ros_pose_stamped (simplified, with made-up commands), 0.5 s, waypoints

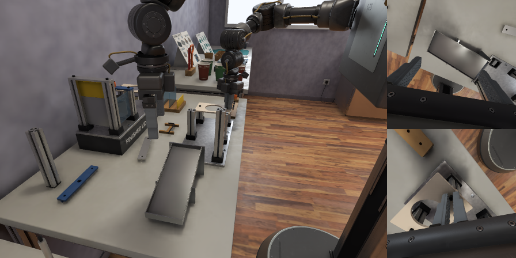R 516 -218 906, 0 0 -100, -89 46 0, 8. L 608 316 1066, 0 0 -100, 30 -95 0, 110. Base. Camera 385 748 1301, 26 -84 -47, -95 -30 1
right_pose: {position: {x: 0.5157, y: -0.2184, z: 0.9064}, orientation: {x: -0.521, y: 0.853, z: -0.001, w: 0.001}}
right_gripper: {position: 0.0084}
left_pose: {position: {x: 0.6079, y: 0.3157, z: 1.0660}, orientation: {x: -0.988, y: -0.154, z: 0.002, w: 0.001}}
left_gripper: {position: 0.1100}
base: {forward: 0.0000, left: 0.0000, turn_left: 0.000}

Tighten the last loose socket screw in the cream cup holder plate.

right_pose: {position: {x: 0.5164, y: -0.2178, z: 0.9069}, orientation: {x: 0.039, y: 0.999, z: -0.002, w: 0.000}}
right_gripper: {position: 0.0000}
left_pose: {position: {x: 0.6088, y: 0.3155, z: 1.0673}, orientation: {x: -0.988, y: -0.153, z: -0.001, w: -0.001}}
